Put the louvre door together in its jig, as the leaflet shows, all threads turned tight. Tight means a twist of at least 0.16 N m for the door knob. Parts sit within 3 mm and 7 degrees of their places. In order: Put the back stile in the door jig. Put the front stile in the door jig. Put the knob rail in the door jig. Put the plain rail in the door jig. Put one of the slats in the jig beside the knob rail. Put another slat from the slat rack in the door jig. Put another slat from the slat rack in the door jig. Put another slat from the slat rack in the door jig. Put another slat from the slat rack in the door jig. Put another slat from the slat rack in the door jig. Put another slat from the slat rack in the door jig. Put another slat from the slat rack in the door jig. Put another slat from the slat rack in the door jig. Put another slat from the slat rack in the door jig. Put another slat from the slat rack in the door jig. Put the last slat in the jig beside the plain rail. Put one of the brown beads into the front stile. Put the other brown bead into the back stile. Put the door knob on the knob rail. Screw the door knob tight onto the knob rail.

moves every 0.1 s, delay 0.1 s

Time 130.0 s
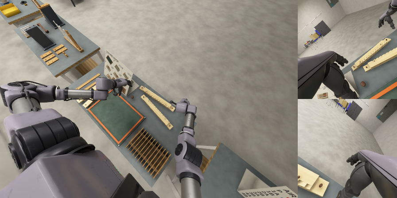C567 R573711322500600500567500574096t515488623i526605624m505606625r484606622l460602603e544622232 L455672341500600500433500426096t515512623i526395624m505394625r484394622l460398603e371591290

hold
R504498502502500499500t500503501i500497501m500496500r500496500l501497501
R511494506506500497500t500507501i499493501m500493500r501493500l501495503
R520488509510500494500t500510501i499490501m500490500r501490500l502493503
R527483511513500492500t500511500i499490500m500489500r501490500l501494503
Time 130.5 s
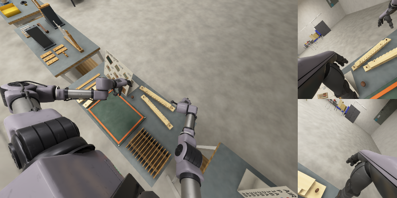C567 R576709324503600506567493574093t515493624i525600626m505601625r484601622l461598605e545623232 L455672341500600500433500426096t515512623i526395624m505394625r484394622l460398603e371591290

R530479511515500491500t500510500i499490500m500489500r501489500l501495502
R532476510517499490500t500511500i499490500m500489500r501489500l501494502
R531475506516499490500t500506500i500496500m500495500r500495500l502492502
R529473504515499489500t500506500i500497500m500495500r500496500l502492502
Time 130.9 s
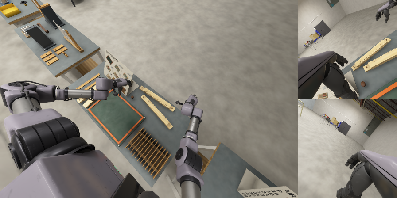C567 R590699330517594528564468570066t515506624i524587626m505587625r486587622l463590608e546627227 L455673341500600500433500426096t515512623i526395624m505394625r484394622l460398603e371591290

R529469502515499488500t500502500i500500499m500499500r500497500l501495501
R527468499515499489500t500513500i500494500m500496500
R526467496515499488500t500501500i500499500m500498500r500499500
R523466494515499487500t500503500i500497500
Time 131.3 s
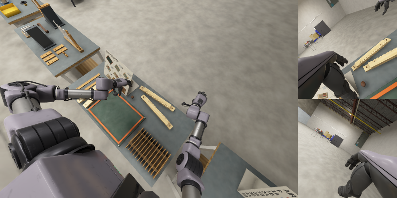C567 R603685331531582549555443561055t515514624i524584625m505584625r486584622l464584610e547632221 L455673341500600500433500426096t515512623i526395624m505394625r484394622l460398603e371591290

R521464491514498487500t500495500i500501500
R519463488513498487500i500499500
R517461486513498486500
R514460484513497486500
